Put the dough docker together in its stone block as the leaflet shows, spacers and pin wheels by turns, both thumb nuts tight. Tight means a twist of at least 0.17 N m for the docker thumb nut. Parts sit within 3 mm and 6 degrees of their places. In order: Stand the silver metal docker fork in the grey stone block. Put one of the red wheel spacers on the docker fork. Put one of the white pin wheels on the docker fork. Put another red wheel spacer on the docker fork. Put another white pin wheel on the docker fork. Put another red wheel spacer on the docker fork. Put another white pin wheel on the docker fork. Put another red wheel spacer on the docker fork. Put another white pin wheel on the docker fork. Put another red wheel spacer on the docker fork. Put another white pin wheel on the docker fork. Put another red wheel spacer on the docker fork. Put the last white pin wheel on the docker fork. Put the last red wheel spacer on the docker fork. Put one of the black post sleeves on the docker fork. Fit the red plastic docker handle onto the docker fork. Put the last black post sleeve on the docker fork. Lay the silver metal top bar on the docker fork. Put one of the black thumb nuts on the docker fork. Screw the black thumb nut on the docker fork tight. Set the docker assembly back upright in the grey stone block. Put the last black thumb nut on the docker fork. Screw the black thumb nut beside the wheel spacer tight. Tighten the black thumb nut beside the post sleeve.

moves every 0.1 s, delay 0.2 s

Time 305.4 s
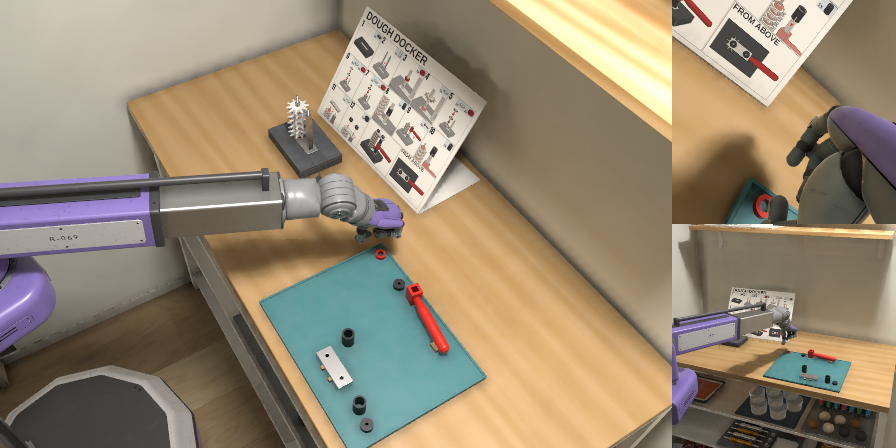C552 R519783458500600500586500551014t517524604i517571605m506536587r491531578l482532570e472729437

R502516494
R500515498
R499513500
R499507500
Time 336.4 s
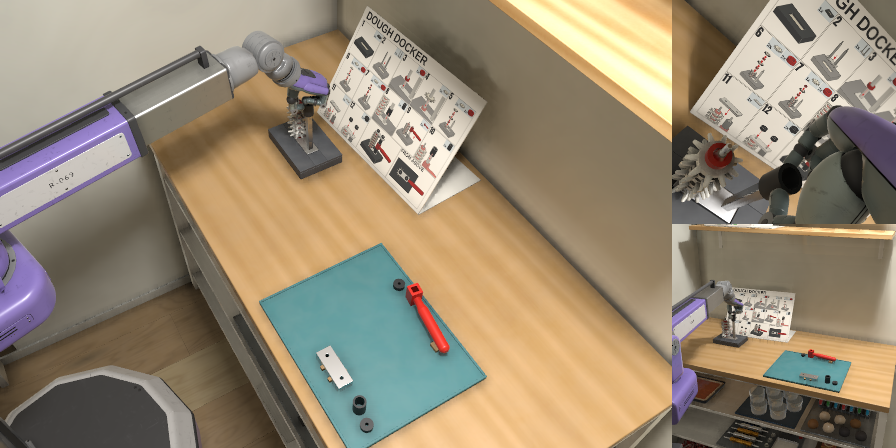C552 R481760532497600496586504551004t518529604i518565605m507533576r492529569l483531561e441710500

R500503499
R500503499
hold
hold
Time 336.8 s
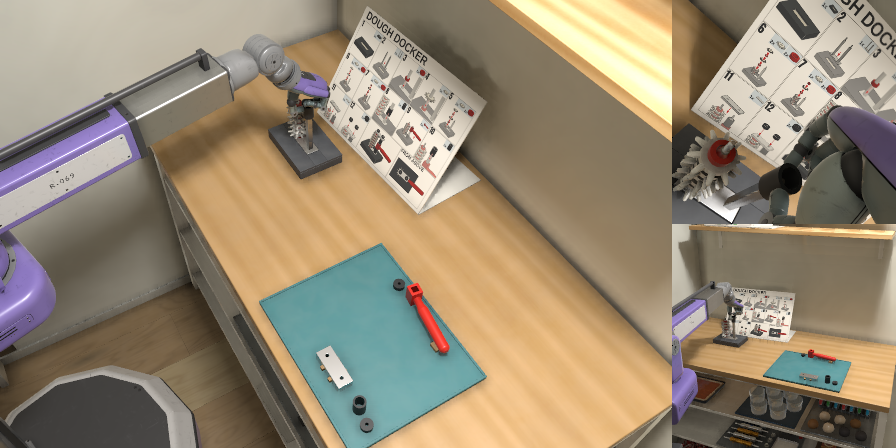C552 R481762532497600496586504551004t518529604i518565605m507533576r492529569l483531561e441711500

hold
R500502499
R500504499
R500506499
R499505498
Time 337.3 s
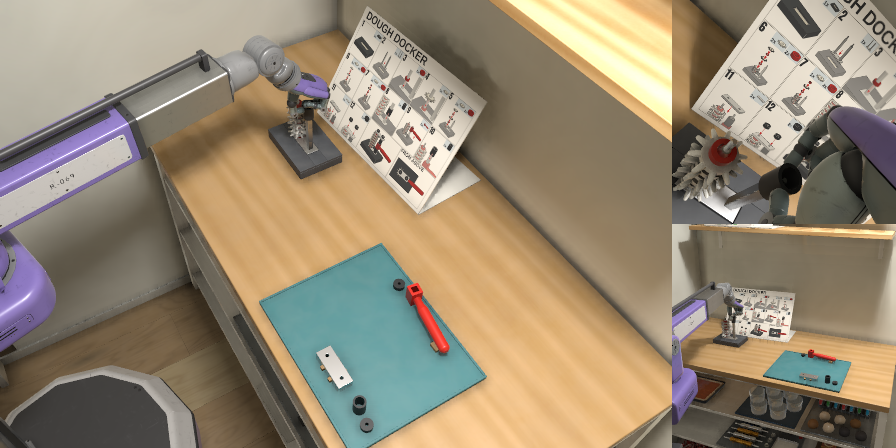C552 R481763532497600496586504551004t518529604i518565605m507533576r492529569l483531561e441712500

R499503498
hold
hold
hold
